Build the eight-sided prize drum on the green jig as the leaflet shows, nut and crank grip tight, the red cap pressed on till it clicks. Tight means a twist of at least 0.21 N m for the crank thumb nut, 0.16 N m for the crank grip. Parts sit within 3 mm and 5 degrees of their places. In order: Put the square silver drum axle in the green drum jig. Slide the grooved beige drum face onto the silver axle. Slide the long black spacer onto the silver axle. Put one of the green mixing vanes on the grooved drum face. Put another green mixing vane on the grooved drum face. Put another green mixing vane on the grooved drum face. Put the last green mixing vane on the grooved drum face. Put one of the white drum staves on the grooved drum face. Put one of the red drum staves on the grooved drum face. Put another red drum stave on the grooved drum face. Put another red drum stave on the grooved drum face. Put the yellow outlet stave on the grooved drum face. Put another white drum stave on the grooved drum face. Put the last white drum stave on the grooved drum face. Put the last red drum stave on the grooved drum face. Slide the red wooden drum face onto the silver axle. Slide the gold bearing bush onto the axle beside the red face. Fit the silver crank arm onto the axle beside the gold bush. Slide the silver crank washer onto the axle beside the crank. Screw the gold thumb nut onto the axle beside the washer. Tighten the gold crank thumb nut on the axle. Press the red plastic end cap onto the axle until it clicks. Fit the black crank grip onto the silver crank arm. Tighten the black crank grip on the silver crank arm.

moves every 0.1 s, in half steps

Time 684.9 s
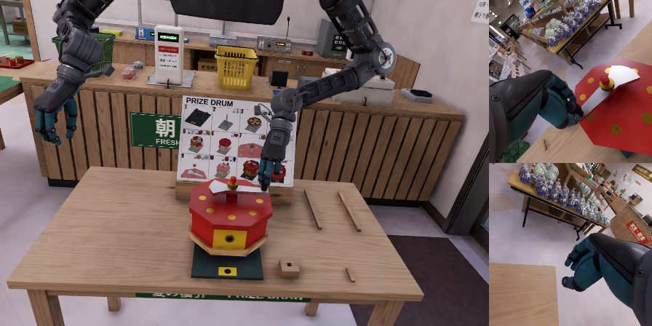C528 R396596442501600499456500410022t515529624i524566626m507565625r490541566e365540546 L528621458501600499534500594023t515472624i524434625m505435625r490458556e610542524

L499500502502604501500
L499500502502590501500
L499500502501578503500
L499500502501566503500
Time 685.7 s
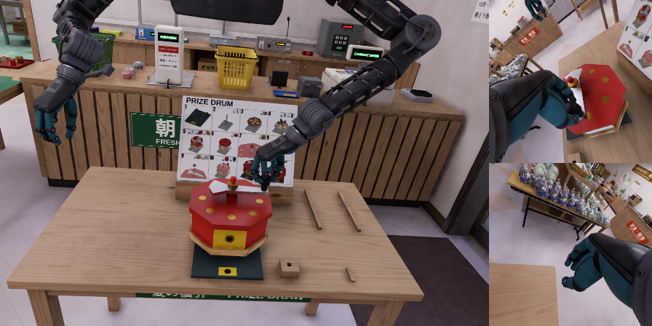C528 R396595442500600499456500410022t515529624i524566626m507565625r490541566e365540546 L528622458500600499598500518023t515472624i524434625m505435625r490457556e618523493

L499500502501558498500
L499500502501568498500
L499500502502580501500
L499500502502596501500
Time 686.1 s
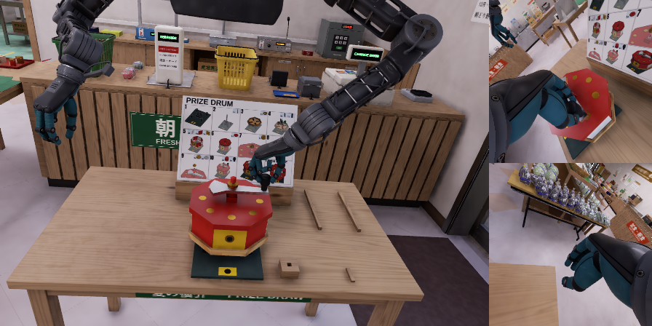C528 R396595442500600499456500410022t515529624i524566626m507565625r490541566e365540546 L528622458501600499596499472023t515472624i524434625m505435625r490457556e614523484

L499500502502610501500
L499500502500618500500e435522429
L499500502500620500500
L500500500501620498500
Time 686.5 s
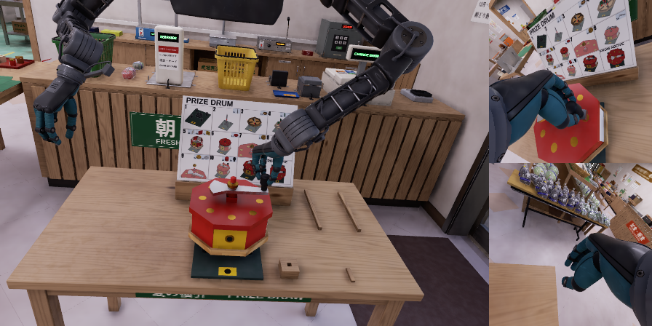C528 R396595442500600499456500410022t515529624i524566626m507565625r490541566e365540546 L528622458500600499556499417023t515472624i524434625m505435625r490457556e602528471

L500500500501620498500e422510436
L502500501499620497500
L502500501498620499500t499490498m501504499
L500500500500620500500e432494453
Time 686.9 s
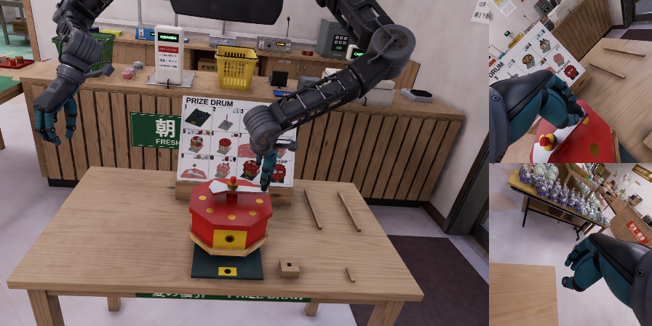C528 R396595442500600499456500410022t515529624i524566626m507565625r490541566e365540546 L528622458500600499465499406023t515472624i524434625m506435625r490457556e588529460

L500500500501618498500
L500500500499618497500
L500500500498616499500
L500500500500596500500
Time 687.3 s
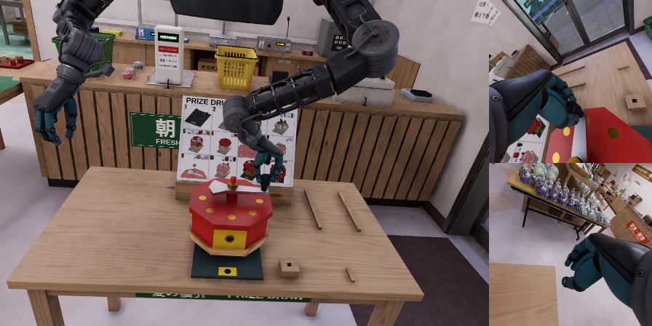C528 R396595442500600499456500410022t515529624i524566626m507565625r490541566e365540546 L528622458500600499407500463023t514472624i524434625m506435625r490457556e577527453

L500500500500568500500
L500500500500536500500t501492498m500504499
L500500500500514500500t500494498i499504499m500503499
hold
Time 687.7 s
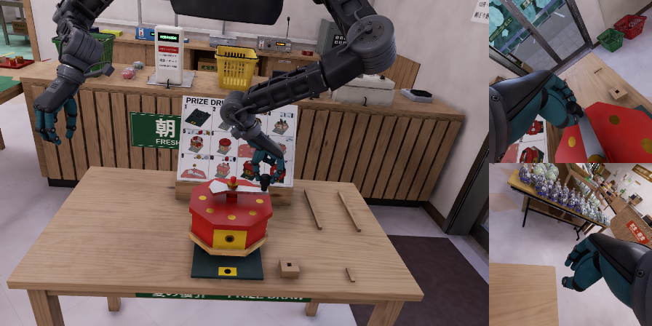C528 R396595442500600499456500410022t515529624i524566626m507565625r490541566e365540546 L528622458500600499400500494023t515473624i524434625m506435625r490457556e574525450

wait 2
Lt500496499i499502499m500502499
Lt500499500i500501500m500501500
Lt500502500i500498500m500498500
Lt500504500i500496500m500496500
Lt500505500i500495500m500495500
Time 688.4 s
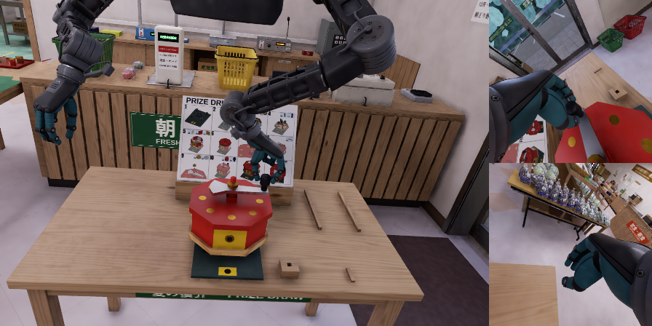C528 R396595442500600499456500410022t515529624i524566626m507565625r490541566e365540546 L528622458500600499400500494029t514476624i524431625m506432625r490457556e574525450

Lt500503500i500497500
Lt500502500m500497500r500502504
Li500499500m500498500r500503506
L500500500500494500500r500502508
